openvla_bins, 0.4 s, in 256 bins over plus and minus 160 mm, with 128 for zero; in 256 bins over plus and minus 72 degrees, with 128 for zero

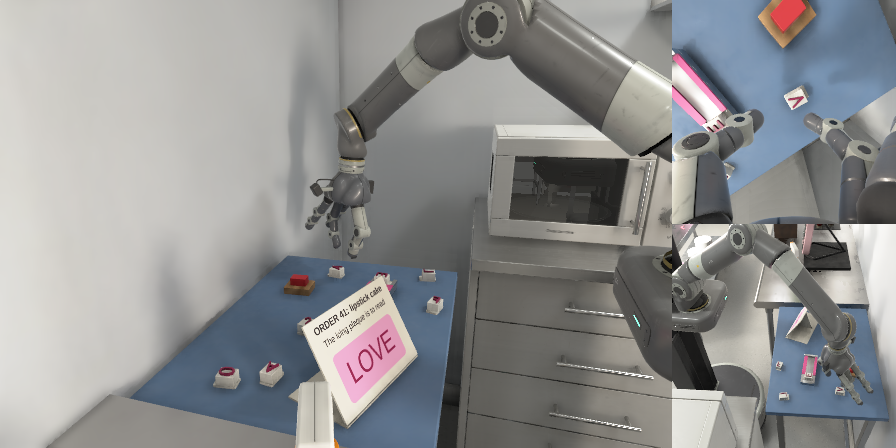R 21 47 1062, -8 96 28, -52 -28 81, 47, tips 0 -36 176, 30 125 157, 0 34 178, -30 125 157. Base. Camera 454, -2 -95 -30

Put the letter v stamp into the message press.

116 136 141 132 87 110 78 128 128 128 128 128 128 128 128 128 128 128 128 128 128 128
